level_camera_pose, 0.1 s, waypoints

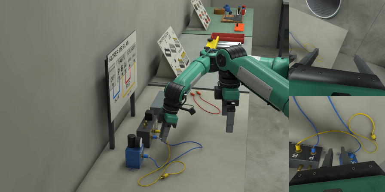R 64 842 1515, -24 97 -5, 19 0 -98, 24. L 256 591 1170, 0 100 0, -7 0 -100, 110. Base. Camera 936, -1 39 92, 100 2 0
R516711629476597495519500402024 L564648542500600500493500400110 B500500500

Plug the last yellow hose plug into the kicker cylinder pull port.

R517711601478597487552500414024 B501500500
